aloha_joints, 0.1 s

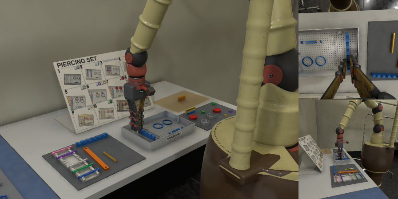R joints -16 18 39 96 -1 28 8, 513 134 46, -2 -1 -100, -14 99 -1, 9. Torso joints 298. Base. Camera -428 726 605, 77 -52 -37, -56 -83 2
[-0.272, 0.313, 0.679, 1.680, -0.012, 0.491, 0.138, 0.07, 0.298, 0.000, 0.000, 0.000]

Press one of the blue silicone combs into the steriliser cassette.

[-0.275, 0.335, 0.682, 1.666, -0.021, 0.491, 0.149, 0.00, 0.298, 0.000, 0.000, 0.000]
